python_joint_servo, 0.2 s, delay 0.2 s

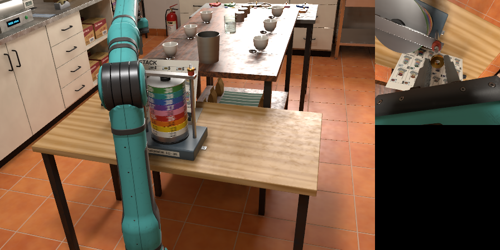R joints -47 3 77 0 99 -12, 484 448 399, 0 0 -100, -85 52 0, 26. Base. Camera -422 -681 876, 62 61 -49, 67 -74 -6
arm.servo_j([-0.815, 0.059, 1.347, -0.002, 1.734, -0.206])
arm.gripper.move(0.026)
base.move(0.000, 0.000, 0.000)

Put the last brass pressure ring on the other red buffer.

arm.servo_j([-0.813, 0.037, 1.387, -0.001, 1.716, -0.208])
arm.gripper.move(0.000)
